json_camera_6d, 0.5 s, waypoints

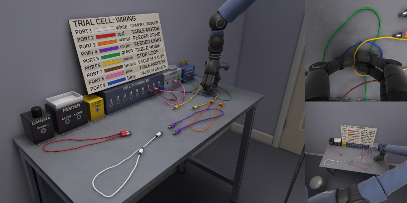R 322 -65 1331, 0 90 43, -68 32 -67, 6, tips 0 -16 158, 15 13 160, -15 13 159. Camera 505, 0 -91 -41
{"arm": {"position": [0.322, -0.065, 1.331], "rotation": [0.737, 0.287, -0.611, -0.676, 0.315, -0.666], "gripper": 0.006, "thumb": [0.000, -0.016, 0.158], "index": [0.015, 0.013, 0.160], "middle": [-0.015, 0.013, 0.159]}}

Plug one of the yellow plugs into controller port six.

{"arm": {"position": [0.319, -0.074, 1.323], "rotation": [0.737, 0.287, -0.612, -0.676, 0.316, -0.666], "gripper": 0.020, "thumb": [0.000, -0.022, 0.158], "index": [0.015, 0.021, 0.160], "middle": [-0.015, 0.020, 0.160]}}
